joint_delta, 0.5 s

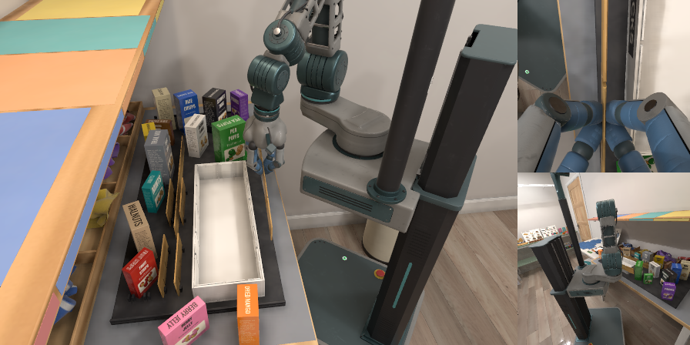R joints 18 -108 3 132 6 47 93, 245 217 123, 8 -4 -100, 99 -12 8, 4, tips 0 -11 157, 12 0 157, 0 11 157, -12 0 156. Torso joints 590. Base. Camera -158 868 704, 42 -66 -62, -85 -53 -1

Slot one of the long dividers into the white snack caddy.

R401568485381541706246496t500513493i479500488m500480488r518500488 B500500500
